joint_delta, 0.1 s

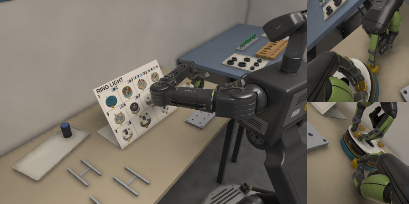R joints 51 57 -81 131 14 -47 58, 414 -92 842, 27 19 -95, 77 55 33, 0, tips 33 78 94, 29 110 121, 5 40 64, -10 38 59, -22 38 55. L joints 82 34 -86 99 88 -54 -8, 471 15 904, 0 0 -100, -31 95 0, 15, tips 17 -33 124, 22 -63 126, 6 -62 124, -10 -43 56, -22 -41 51. Torso joints 381. Base. Camera -379 850 1614, 71 -44 -55, -54 -84 -2

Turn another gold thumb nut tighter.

R504495491494516490490500t500500501i499482504r500500501l500500500 L499498504494513496473485t496465482i498522492m500516492r499500500l500500500 B500500500
